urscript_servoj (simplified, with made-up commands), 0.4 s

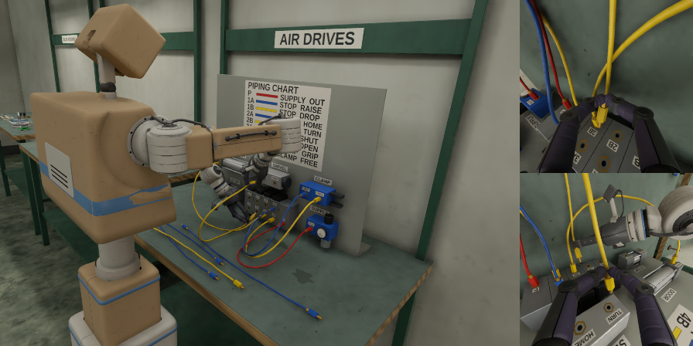R joints 94 20 -100 78 -46 14 69, 509 -43 195, 17 57 -81, 3 81 58, 1, tips 0 -8 147, 0 10 148. L joints 78 3 -120 63 -18 -2 64, 514 -27 32, 34 -54 -77, 8 83 -55, 0, tips 0 4 146, 0 -7 147. Torso joints 590. Base. Camera -340 -881 631, 70 65 -31, 69 -72 6
right: servoj([1.6477, 0.3563, -1.7516, 1.3553, -0.8029, 0.2375, 1.1956])
right: rq_move(253)
right: set_thumb([0.000, -0.008, 0.147])
right: set_index([0.000, 0.010, 0.148])
left: servoj([1.3575, 0.0592, -2.0931, 1.0939, -0.3081, -0.0374, 1.1254])
left: rq_move(255)
left: set_thumb([0.000, 0.004, 0.146])
left: set_index([0.000, -0.007, 0.147])
set_torso([0.590])
set_base([0.000, 0.000, 0.0000])

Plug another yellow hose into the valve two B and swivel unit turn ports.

right: servoj([1.6531, 0.3283, -1.7656, 1.2548, -0.8061, 0.2982, 1.1498])
right: rq_move(255)
right: set_thumb([0.000, 0.023, 0.128])
right: set_index([0.000, -0.032, 0.118])
left: servoj([1.3347, 0.0649, -2.1018, 1.0055, -0.2875, 0.0363, 1.0876])
left: set_thumb([0.000, -0.008, 0.140])
left: set_index([0.000, 0.013, 0.137])
set_base([0.000, 0.000, -0.0001])
